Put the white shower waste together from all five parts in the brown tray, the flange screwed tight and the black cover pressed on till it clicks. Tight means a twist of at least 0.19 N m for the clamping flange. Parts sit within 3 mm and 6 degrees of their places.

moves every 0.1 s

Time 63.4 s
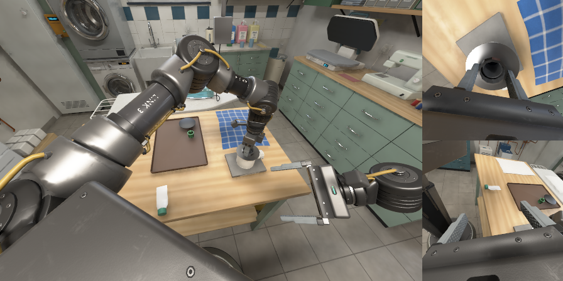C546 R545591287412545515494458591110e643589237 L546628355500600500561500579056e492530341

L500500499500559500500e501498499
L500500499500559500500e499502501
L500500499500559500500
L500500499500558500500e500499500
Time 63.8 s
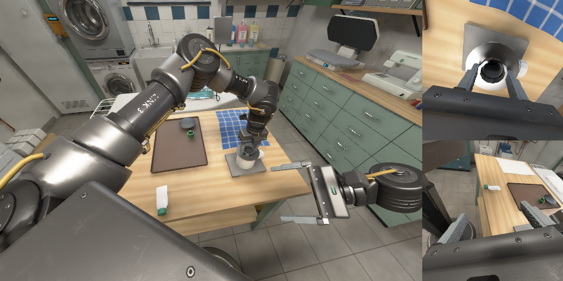C546 R545591287412545515494458591110e642589237 L546628354500600500598500520056e492529341

L500500499500559500500e500502501
L500500499500559500500
L500500499500559500500e501499499
L500500499500559500500e499502501
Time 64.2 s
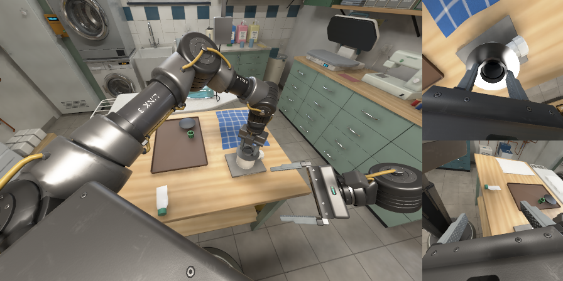C546 R545591287412545515494458591110e642589237 L546629354500600500577500436056e492529340

L500500499500559500500e499504502
L500500499500559500500
L500500500500560500500e500500500
L500500500500560500500e499502501
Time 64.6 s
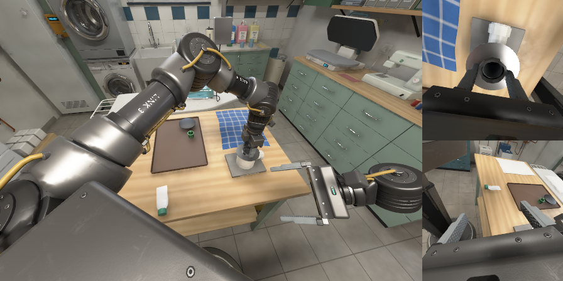C546 R545591287412545515494458591110e643589236 L546629354500600500517500401056e492529340

L500500500500559500500e499502501
L500500500500559500500e500500500
L500500500500559500500e500500500
L500500500500559500500e501499499
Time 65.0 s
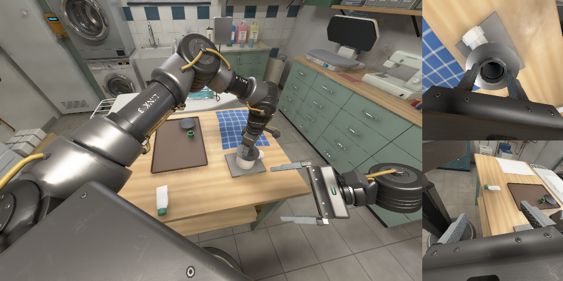C546 R545591287412545515494458591110e642589237 L546629355500600500433500426056e492530341

L500500500500547500500
L500500500500526500500
hold
hold
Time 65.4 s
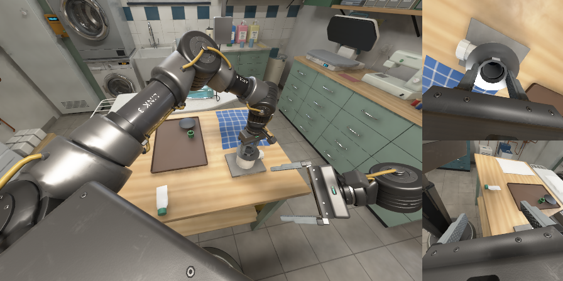C546 R545591287412545515494458591110e642589237 L546629355500600500408500461056e493528340

hold
L500500500500500500514
L500500500500500500512
hold
hold
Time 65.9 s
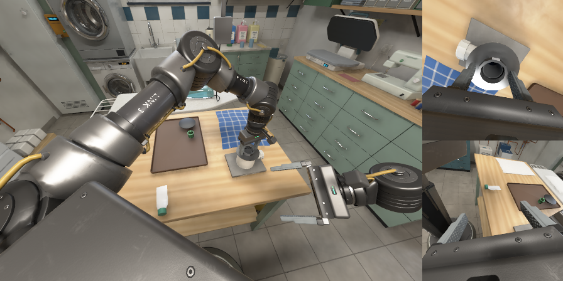C546 R545591287412545515494458591110e642589237 L546629355500600500408500461068e493528340

hold
hold
L500500499500488500500
L500499500500466500500
L500499500500449500500
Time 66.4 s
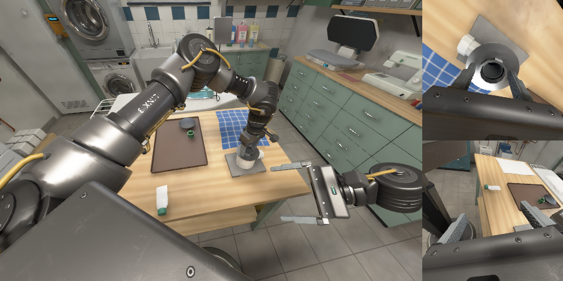C546 R545591287412545515494458591110e642589237 L546629355500600500423500437068e492530341

L499499500500442500500
L499500500500441500500
L500500500500441500500
L500500500500441500500
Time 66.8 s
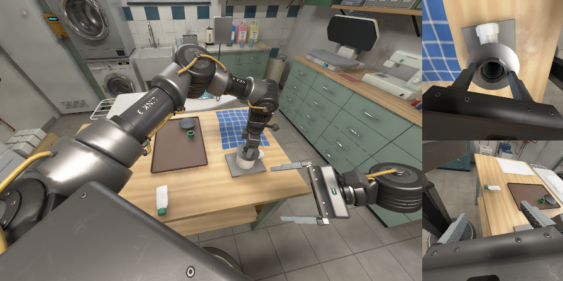C546 R545591287412545515494458591110e643589237 L546629354500600500492500400068e490535343

L500500500500441500500
L499500500500441500500e499507502
L500500500500441500500e501502500
L500500500500441500500e502499499
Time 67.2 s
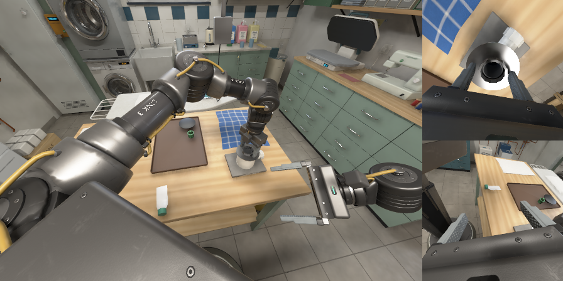C546 R545591287412545515494458591110e642589237 L546629355500600500566500425068e489539344

L500500499500441500500e500500500
L500500499500441500500e501502500
L500500500500441500500e500500500
L499500500500441500500e500500500
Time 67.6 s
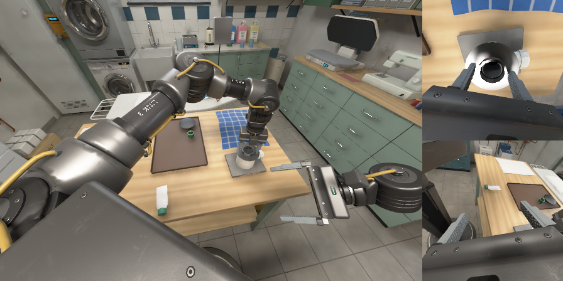C546 R545591287412545515494458591110e642589237 L546629355500600500600500495068e489539344

L499499500500441500500e500499500
L500500500500440500500e500500500
L500500500500440500500e500501500
L500500499500441500500e501498499
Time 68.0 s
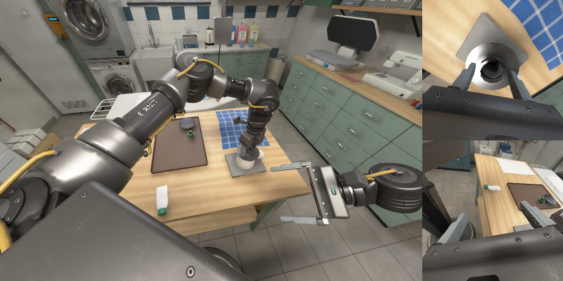C546 R545591287412545515494458591110e642589237 L546629355500600500572500569068e489539344

L500500500500441500500e500500500
L500500500500441500500e502499499
L500500500499440500500e500500500
L500500500500441500500e500501500
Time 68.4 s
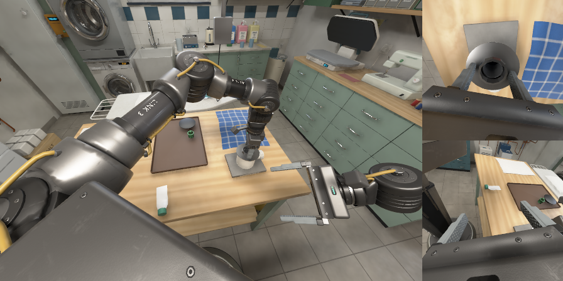C546 R545591287412545515494458591110e642589237 L546629355500600500500500600068e490539344

L500500500500441500500e500500500
L499500500500441500500e498501501
L499499500500441500500
L499500500500453500500e499503501
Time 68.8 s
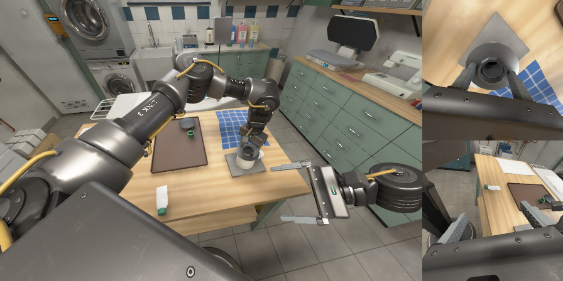C546 R545591287412545515494458591110e642589237 L546629355500600500429500570068e489540345

L500500500500474500500
hold
hold
hold
L500500500500500500476
